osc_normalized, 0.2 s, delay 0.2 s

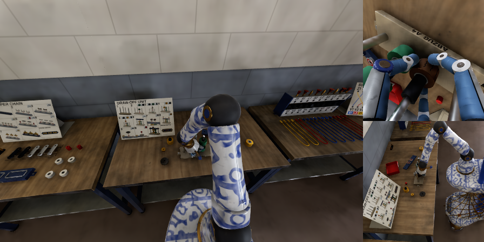R 478 8 914, 24 -38 -89, 16 92 -35, 47, tips 0 -17 146, 15 9 146, -52 30 147. Base. Camera 23 144 1621, 73 -6 -68, -8 -100 0

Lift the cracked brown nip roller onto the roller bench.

[0.000, 0.000, 0.000, 0.000, 0.000, 0.000, 0.46, 0.000, 0.019, 0.000, -0.019, -0.010, 0.000, 0.019, -0.015, 0.000, 0.000, 0.000, 0.000]
